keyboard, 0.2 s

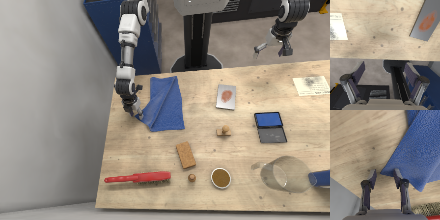R -259 786 355, -6 98 -16, 95 0 -32, 45. L 379 645 547, 0 100 0, -100 0 0, 96. Camera 804, -12 90 43, 99 13 0

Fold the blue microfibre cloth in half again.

R> d4 f2 s1 x11 L> d1 w1
